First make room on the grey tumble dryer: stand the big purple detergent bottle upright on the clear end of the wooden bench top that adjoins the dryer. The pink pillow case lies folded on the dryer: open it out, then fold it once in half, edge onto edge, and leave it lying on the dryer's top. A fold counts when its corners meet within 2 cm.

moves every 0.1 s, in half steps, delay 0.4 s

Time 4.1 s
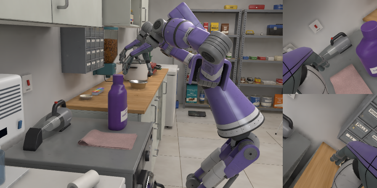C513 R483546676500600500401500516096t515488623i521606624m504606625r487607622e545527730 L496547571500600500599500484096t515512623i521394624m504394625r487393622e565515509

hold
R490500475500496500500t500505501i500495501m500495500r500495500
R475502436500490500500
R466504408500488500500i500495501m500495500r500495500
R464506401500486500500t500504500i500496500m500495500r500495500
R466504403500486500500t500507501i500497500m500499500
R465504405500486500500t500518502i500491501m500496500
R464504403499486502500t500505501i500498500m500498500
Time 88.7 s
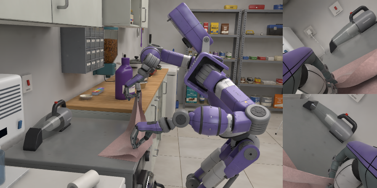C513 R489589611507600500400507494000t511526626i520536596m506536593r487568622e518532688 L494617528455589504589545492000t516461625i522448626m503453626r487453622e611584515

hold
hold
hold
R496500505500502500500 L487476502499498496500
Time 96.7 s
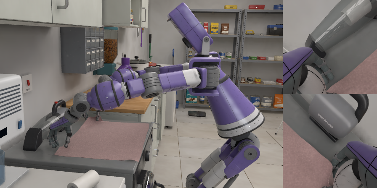C513 R433623629516599503401516495027t515526625i521568626m504569625r487568622e515562665 L414623538498600499597502474029t515475624i521431625m504432625r488432622e508557542

R483492505502500507500e509494456 L485494501502500511500
R489478502e503488478 L489478501
R494464500e497482509 L496464501
R503458499 L506456502
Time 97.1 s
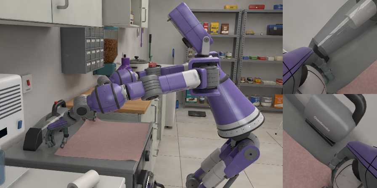C513 R428623630511599503401511495027t515526625i521568626m504568625r487568622e516562658 L409623539489599500596511474027t515474624i521432625m504432625r488432622e508560543

R513458498 L515458499
R522460499 L518460496e523448465
R536458493 L532458494
R556454492 L552454490500500500500
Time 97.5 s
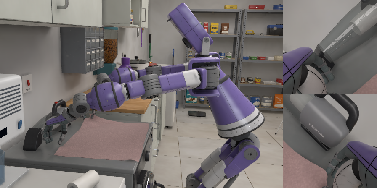C513 R426619630509600503401509495027t515526625i521568626m504568625r487568622e517560654 L407619539485599501595515474027t515474624i521432625m504432625r488432622e508558542

R562458492 L558458491
R538476494 L537478496
R511494498
hold
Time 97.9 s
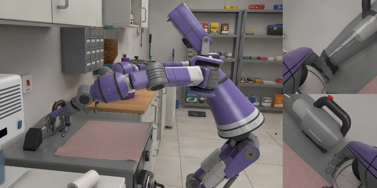C513 R432609629508600503400509495027t515526625i521568626m504568625r487568622e514555670 L413609538485599501596515475027t515474624i521432625m504432625r488432622e513547533

L497500501
hold
hold
R501500498
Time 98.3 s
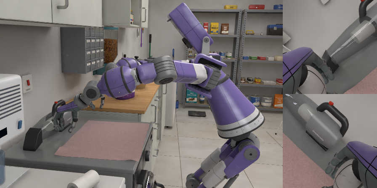C513 R439604628508600503400509495027t515526625i521568626m504568625r487568622e514551680 L419605537484599501595515475027t515474624i521432625m504432625r488432622e520539525

hold
L500498500
hold
hold
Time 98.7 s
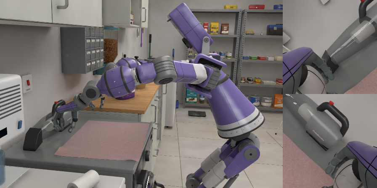C513 R439604628509600503401509495027t515526625i521568626m504568625r487568622e514551680 L419604537485599501595515474027t515474624i521432625m504432625r488432622e520539526

R532504498501502511500t500499500i500501500m500501500r500501500 L534502493502496507500t500501500i500499500m500499500r500499500
R566508500500504523500t500493500i500506500m500506500r500506500 L571506484502492513500t500507500i500493500m500493500r500493500
R576506501498504525500t500488500i500512500m500512500r500512500 L582506488503492516500t500512500i500488500m500488500r500488500
R563504501497504520500t500484500i500516500m500516500r500516500 L569508496504496512500t500516500i500484500m500484500r500484500
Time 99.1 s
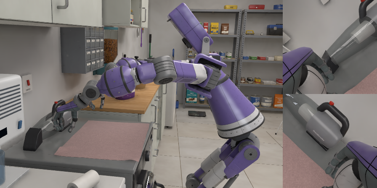C513 R439604628509600503401509495027t515526625i521568626m504568625r487568622e514551680 L419604537485599501595515474027t515474624i521432625m504432625r488432622e520539526

R553508499498504518500t500482500i500517500m500517500r500516500 L559510495506496508500t500518500i500483500m500483500r500484500
R549508498499504516500t500482500i500517500m500517500r500517500 L557508488504494508500t500518500i500482500m500483500r500482500e503430533
R564508499499504521500t500486500i500513500m500514500r500514500 L574506483502492511500t500514500i500487500m500487500r500487499
R583510499499504527500e509524524 L594510480504490514500
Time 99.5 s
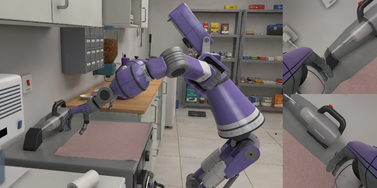C513 R451605628494600503400494498044t515518625i521577626m504576625r487577622e516551691 L432605535475597502595525479045t515483624i521423626m504423625r488423622e529530519

R597516500500506532500 L605512477504490518500
R598516498499506534500 L607512478504490518500r500499500
R589522495499504527500e493508478 L598522481504492514500
R575532492e488486462 L583534486502496507500
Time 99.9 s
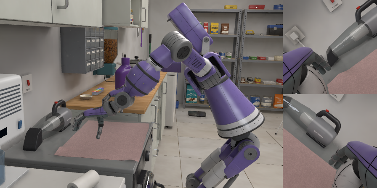C513 R463607627478597502403478501085t515497625i521597626m504597625r487597622e518552698 L447606533467594504593534484085t515503625i521403626m504403625r488403622e532515524

R553540493e489492464 L561542489501498503500
R534540495e494510475 L540542495
R518536496e496514482 L522540497
R507528498e496502482 L511532499
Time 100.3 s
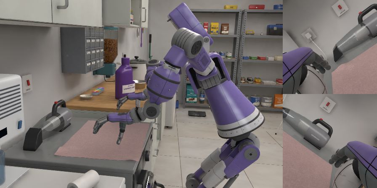C513 R483610627457590502410457504088t515495625i521598626m504599625r487599622e519557698 L468610529455589504589545492088t514505624i521402626m504402625r488401621e541512520

R500518500e497496490 L503520499
R499508502e499496497
Re499496496
hold
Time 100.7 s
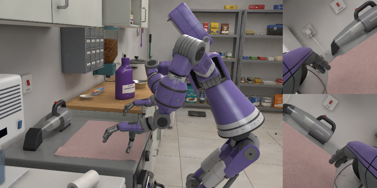C513 R489619626458591502409458504088t515495625i521598626m504599625r487599622e517558692 L476618527454589504589546493088t514505624i521402626m504402625r488401621e543518515

hold
hold
hold
L498502499
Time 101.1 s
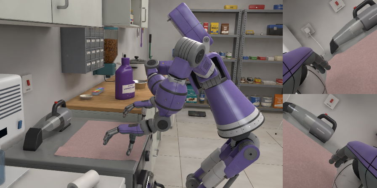C513 R489620626458591502409458504088t515495625i521598626m504599625r487599622e517557691 L476620527455589504589546493088t515505625i521402626m504402625r488401621e543520514

hold
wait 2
Lt501500500
R498504499
R500506500
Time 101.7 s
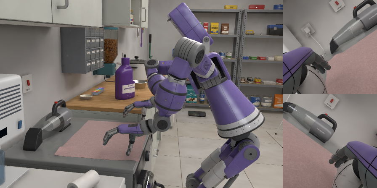C513 R489620626458591502409458504088t515495625i521598626m504599625r487599622e516557691 L476620527455589504589545493088t515505625i521402626m504402625r488401621e543520514

R503506497 L503500499
R508506494 L506502496
R516506491t501498499 L510502491
R522506486t502497499 L515504488t500500499
R525508483t502495499 L518506485
R527508484t502494499 L518506485t499502499
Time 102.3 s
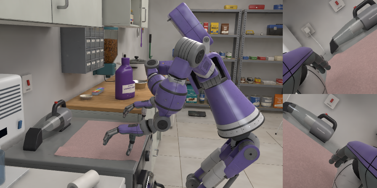C513 R489620626458591502409458504087t514497625i521598626m504599625r487599622e516557691 L476620527455589504589545493088t515505625i521402626m504402625r488401621e543520514

R524510485t503492499 L515506486t499504499
R519512488t503491498 L515508488t498505499
R513512492t504489498 L509508493t498506499
Rt504487498 Lt498508499
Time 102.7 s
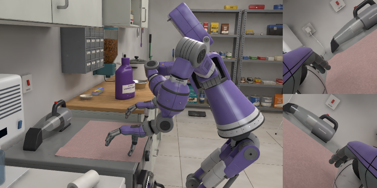C513 R493621623458591502409458504083t514500625i521598626m504599625r487599622e516558687 L479620525455589504589546493084t516501624i521402626m504402625r488401621e544520514

Rt504486498 Lt498509499
Rt504485497 Lt498510499
Rt504484497
Rt504484496 Lt499510498
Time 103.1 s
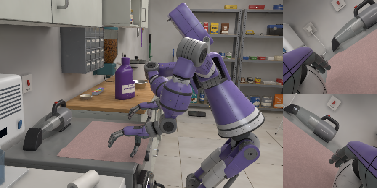C513 R497621621458591502409458504081t513502625i521598626m504599625r487599622e516560684 L481620523454589504589546493083t516500624i521402626m504402625r488401621e545519513

Rt504484496 Lt499511497
Rt504485496
Rt504485496 Lt500511497
Lt500511497
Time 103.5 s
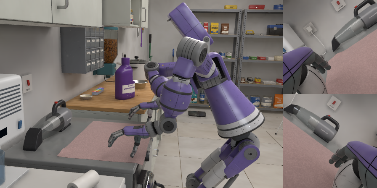C513 R497621621459591502409459504083t514500625i521598626m504599625r487599622e516560684 L481620523455589504589546493084t515501625i521402626m504402625r488401621e545519514

Rt503486496
L501510498500500500500
hold
Rt502488496 Lt501510498
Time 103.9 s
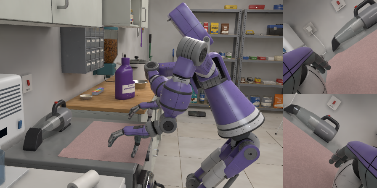C513 R497621621459591502409459505088t516495624i521598626m504599625r487599622e516560684 L481620523455589504589545492087t514504625i521402626m504402625r488401621e545519514

L503510497
Rt501489497
Rt501490497
Rt501491497
Rt501492497 Lt502508497
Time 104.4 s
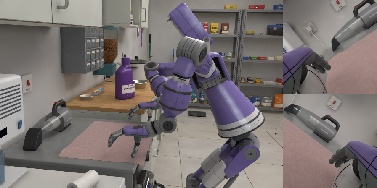C513 R497620621459591502409459505090t516494624i521598626m504599625r487599622e516560684 L481620523455589504589545492088t514505624i521402626m504402625r488401621e545519514

R504510499t501493498 L507510498
R509508499t501493498 L510508497
R509506499t501494498e499500485 L510508497t502508497
R507502498e497492484 L509504499t501507498
